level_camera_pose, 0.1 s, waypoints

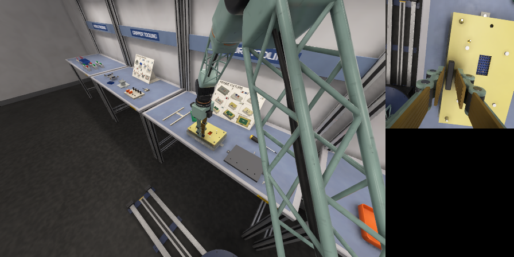R 59 636 642, -1 100 2, 66 -1 75, 24. Camera 1590, 0 68 73, 100 0 0
R515659411499600502566499575024

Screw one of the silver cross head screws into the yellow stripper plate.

R517654408500600502566499575024
